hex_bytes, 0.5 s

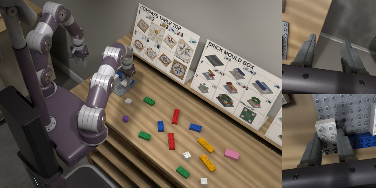R -55 1385 1334, 0 100 -1, -76 0 65, 31. L -328 1318 1409, 0 100 -1, -85 1 53, 48. Base. Camera 1448, 2 75 66, 100 -2 0

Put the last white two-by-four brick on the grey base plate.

80F8618A88078017E4FFF8008008008008008007BE800800800
